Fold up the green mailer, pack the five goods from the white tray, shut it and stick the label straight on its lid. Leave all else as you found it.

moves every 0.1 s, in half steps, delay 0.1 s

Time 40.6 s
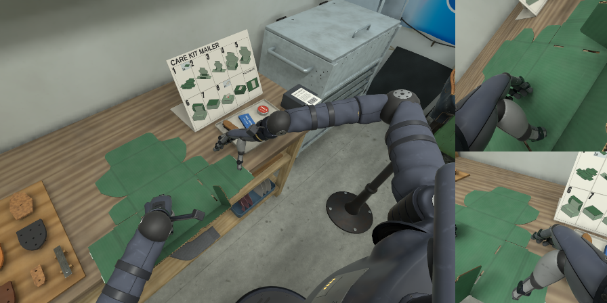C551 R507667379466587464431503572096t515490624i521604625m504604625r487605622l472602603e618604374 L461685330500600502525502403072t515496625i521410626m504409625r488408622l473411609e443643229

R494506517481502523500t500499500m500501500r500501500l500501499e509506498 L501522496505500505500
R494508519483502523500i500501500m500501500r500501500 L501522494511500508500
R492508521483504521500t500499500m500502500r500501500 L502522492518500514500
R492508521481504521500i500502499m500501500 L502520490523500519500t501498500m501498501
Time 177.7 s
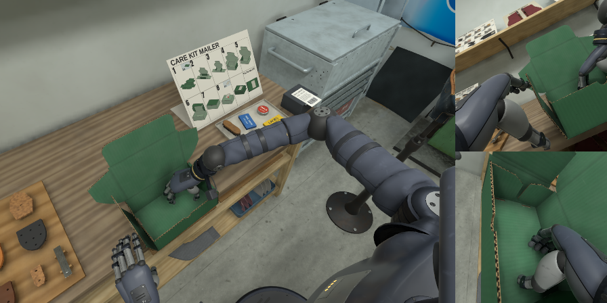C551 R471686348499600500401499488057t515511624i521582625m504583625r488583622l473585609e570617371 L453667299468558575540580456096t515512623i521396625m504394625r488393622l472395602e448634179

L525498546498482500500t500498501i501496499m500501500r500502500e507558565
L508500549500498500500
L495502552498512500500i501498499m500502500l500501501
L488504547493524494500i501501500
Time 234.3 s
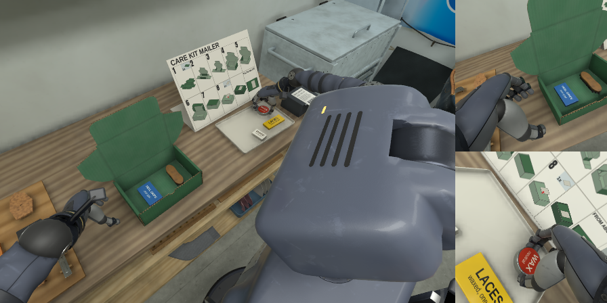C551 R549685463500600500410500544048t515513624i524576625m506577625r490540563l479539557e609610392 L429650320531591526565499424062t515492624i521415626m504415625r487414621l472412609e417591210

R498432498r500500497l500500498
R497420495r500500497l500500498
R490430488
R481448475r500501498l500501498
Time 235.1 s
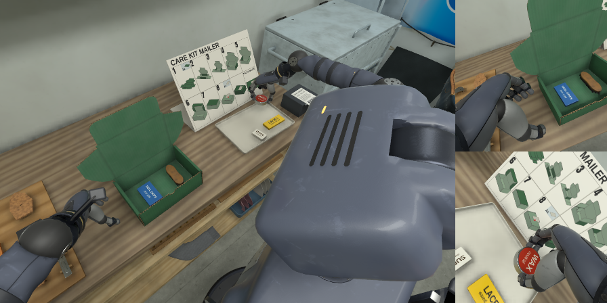C551 R541664454500600500409500542048t515513624i524576625m507577625r490541557l479541552e617605388 L429650320531591526565499424062t515492624i521415626m504415625r487414621l472412609e417591210

R433492418498492500500
R433490418498492500500i498488498r500501499
R434492417500494500500
R433492418500494500500
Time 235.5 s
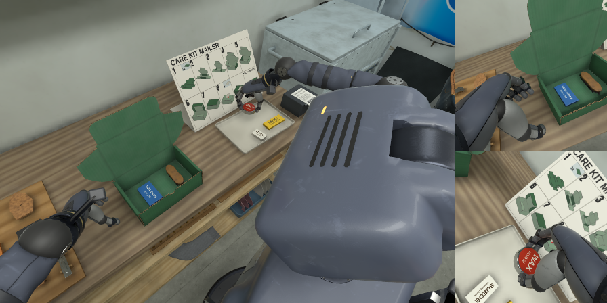C551 R526661436500600500407500537048t515513624i524576625m507577625r490542557l478541551e616603388 L429650320531591526565499424062t515492624i521415626m504415625r487414621l472412609e417591210

R434492417498492500500
R434492417498492502500
R434494417500494502500
R433494418500494500500e454492523 Le500502500
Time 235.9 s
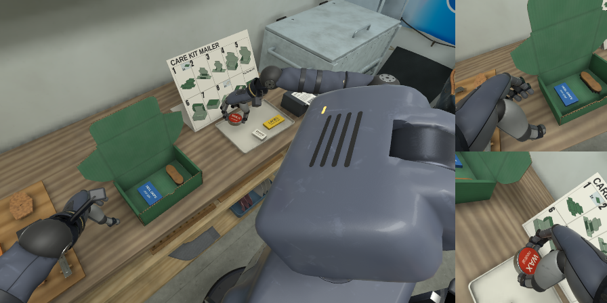C551 R512660418500600500405500532048t515513624i524576625m507577625r490542556l478541551e612603391 L429650320531591526565499424062t515492624i521415626m504415625r487414621l472412609e417591210

R431492420500492500500e446490525
R429492422500492500500e437494526
R428496424500494500500e427498526
R425496427500494500500e421498524
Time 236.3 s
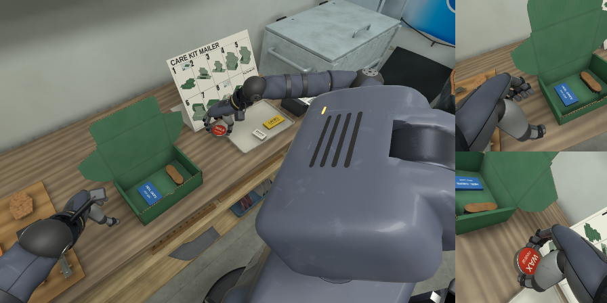C551 R497658400500600500404500527048t515513624i524576625m507577625r490542556l478541551e600602396 L429650320531591526565499424062t515492624i521415626m504415625r487414621l472412609e417591210

R423500429500494500500e412500520
R423504431500494500500e409500515
R422504432500494502500e404498508
R420502432500494502500
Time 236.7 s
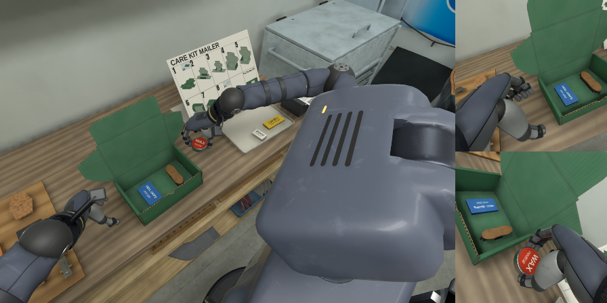C551 R480659384501600500403500523048t515513624i524576625m507577625r490542556l478541551e581602401 L429650320531591526566499424062t515492624i521415626m504415625r487414621l472412609e417591210

R420502432500494500500
R421504430500494500500
R421504430500494500500
R422502432500494502500e403502477
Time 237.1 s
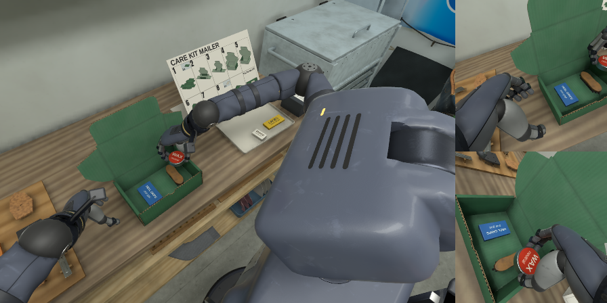C551 R462660369501600500402501518048t515513624i524576625m507577625r490542556l478541551e559603400 L429650320531591526566499424062t515492624i521415626m504415625r487414621l472412609e417591210

R425502437500494502500e412498473
R434506443500494502500
R451518459
R468532475500498500500
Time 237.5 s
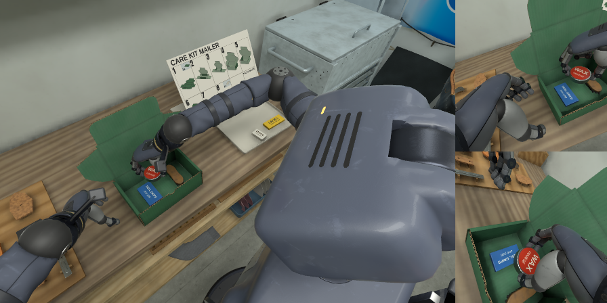C551 R446661355500600500401500513048t515513624i524576625m507577625r490542556l478541551e539603394 L429650320531591526566499424062t515492624i521415626m504415625r487414621l472412609e417591210

R484554486
R495572495
R500568498t503523496r500501500e499538496
R502554498e499528496
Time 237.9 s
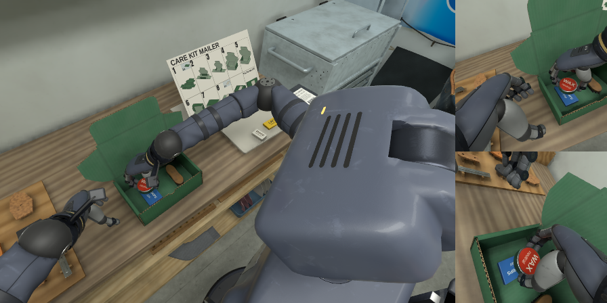C551 R441672351501600500401501513048t515513624i524576625m507577625r490542556l478541551e533610391 L429650320531591526565499424062t515492624i521415626m504415625r487414621l472412609e417591210

R502542500e497520495
R502534500
R500516500
hold
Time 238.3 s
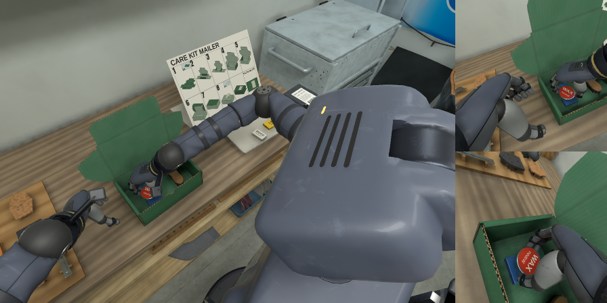C551 R442682351501600500401501513048t516513624i524576625m507576625r490543556l478541551e533615390 L429650320531591526565499424062t515492624i521415626m504415625r487414621l472412609e417591210

hold
R502500502t501517498i499491499m499492498
R501496504502498502500t500506500i500497500m500497500
R502476502t500499500i500501500m500501500
R502452500t500498500i500502500m501502500
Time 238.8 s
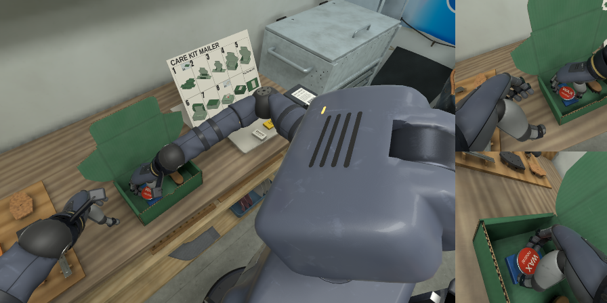C551 R442682352500600500401500512049t516513624i524576626m506577625r490543556l478541551e533616390 L429650320531591526565499424062t515492624i521415626m504415625r487414621l472412609e417591210

R502428500t500497500i500503500m500503500
R503414505t500496500i500504500m500504500
R512426511500502498500i500508500m500507500r500498503l500499501e516454512
R525450519500506498500t499499500i499505500m500505500r500497504l501498505e524466513
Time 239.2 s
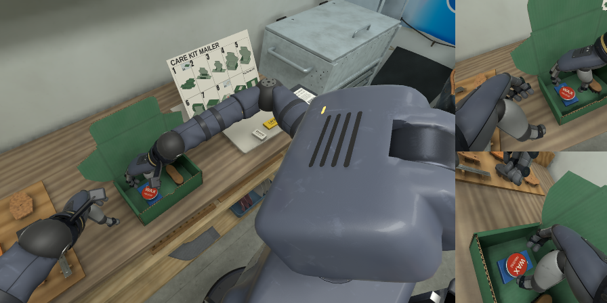C551 R442668352499600501401499512056t516509625i524579626m506580625r490543556l478541551e535609392 L429650320531591526565499424062t515492624i521415626m504415625r487414621l472412609e417591210

R544472534498510500500i499503500m500503500r500498507l500499504e546476522
R563486550498512500500l500499503
R577492561500514500500i500501500r500500504l500500502
R584494567500516500500
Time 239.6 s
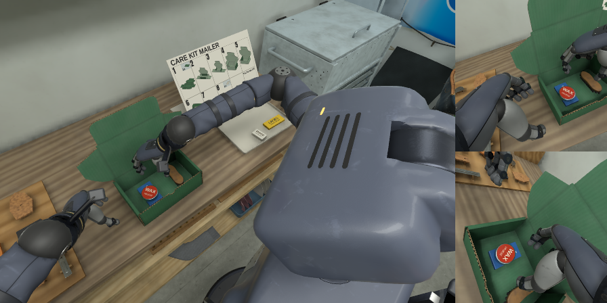C551 R451661359500600500402500518062t515508625i523585626m506585625r490540563l478540556e545603396 L429650319531591526565499424062t515492624i521415626m504415625r487414621l472412609e417591210

R584496567500516500500r500500502l501500502
R582498564500516498500e598494510
R584498567500516498500l500500502e599492507
R584498569500516500500t500501500e600496499
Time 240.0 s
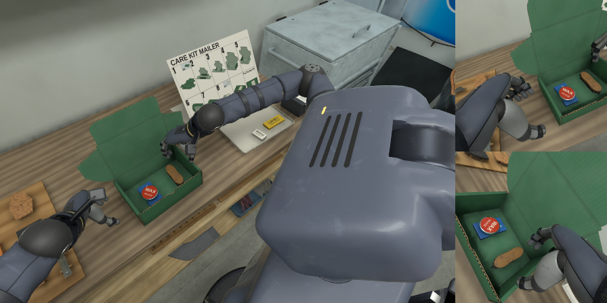C551 R469660374499600501405499530062t515508625i524585626m506585625r490540566l479539558e566603401 L429650320531591526565499424062t515492624i521415626m504415625r487414621l472412609e417591210

R584498567500516500500i500499500e602496491
R586500567500516498500
R584500567498516498500
R584500567498518498500m500499500
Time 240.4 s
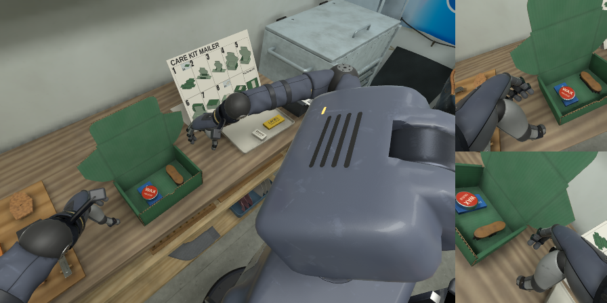C551 R488659389499600501409499542062t515509625i524585626m506585625r490540566l478539559e589602399 L429650320531591526565499424062t515492624i521415626m504415625r487414621l472412609e417591210

R584504565500518500500
R586508565500516500500
R584510565500516498500
R584510567500516498500
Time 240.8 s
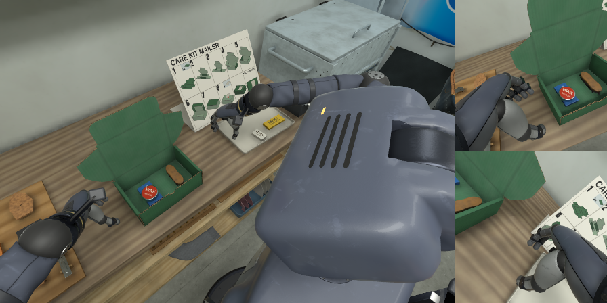C551 R507660404499600500415499553061t515509625i524585626m506585625r490540566l478539559e608603393 L429650320531591526565499424062t515492624i521415626m504415625r487414621l472412609e417591210

R584510567500516500500t500505500i500498500m500497500r500500499
R584508567500516500500t499500500i500501500m500499500r500500501
R584508565500516500500t499500500i501500500
R584510565500518500500t500499500i500499500
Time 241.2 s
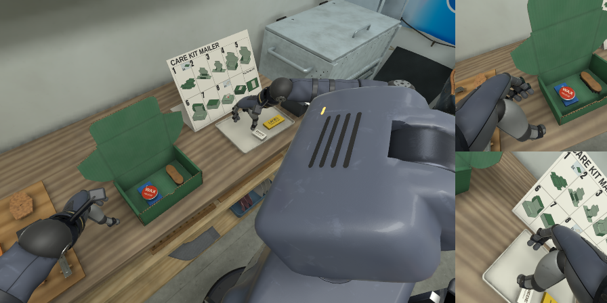C551 R525662418500600500423500563057t515511625i524584626m506583625r490540566l478539559e622604384 L429650320531591526565499424062t515492624i521415626m504415625r487414621l472412609e417591210

R584510567502518498500i500499500
R584508569502516498500r500500499
R584508569500516500500
R580506566500516500500
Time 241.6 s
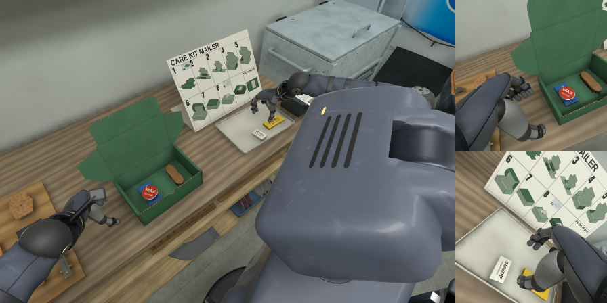C551 R544664433500600501431500573058t515510625i524584626m506583625r490540567l478539559e630603377 L429650320531591526565499424062t515492624i521415626m504415625r487414621l472412609e417591210

R567506553500514500500
R545506538500510500500e506506493 Le500500502
R525504519
hold
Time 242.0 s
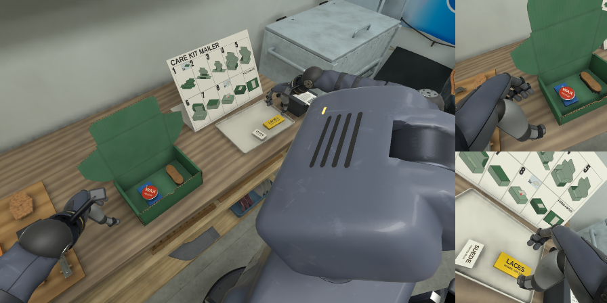C551 R558666445500600500439500579058t515510625i524584626m506583625r490540566l478539559e633603374 L429650320531591526565499424062t515492624i521415626m504415625r487414621l472412609e417591210

hold
hold
R498514500
R498532500500498500500
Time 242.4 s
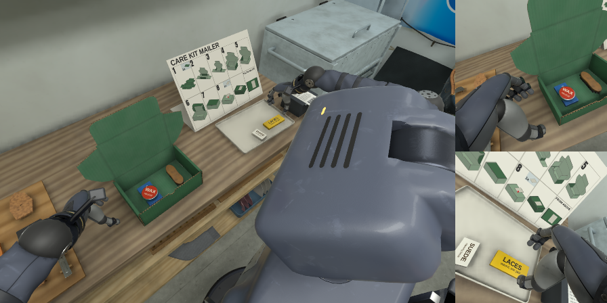C551 R559666446500600500439500580058t515510625i524584626m506583625r490540566l478539559e633604374 L429650320531591526565499424062t515492624i521415626m504415625r487414621l472412609e417591210

R500552498
R500564498500498500500
R498558498
R498546498500498500500
